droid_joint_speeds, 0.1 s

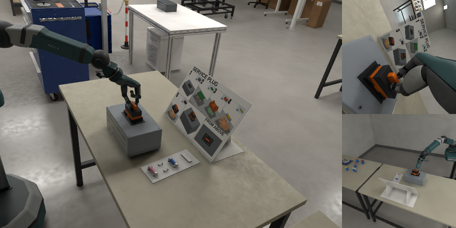R joints -54 54 54 28 -37, 523 631 177, 42 -4 -91, 13 99 2, 3, tips 15 33 124, 16 57 126, 6 45 63. Torso joints 608. Base. Camera 1409 63 816, -63 56 -54, 62 78 9

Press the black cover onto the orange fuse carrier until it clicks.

[0.01, 0.01, -0.05, 0.03, -0.01, 1.00, -0.003, -0.014, 0.005, -0.003, 0.012, 0.003, 0.000, 0.000, 0.000, 0.002, 0.000, 0.000, 0.00]
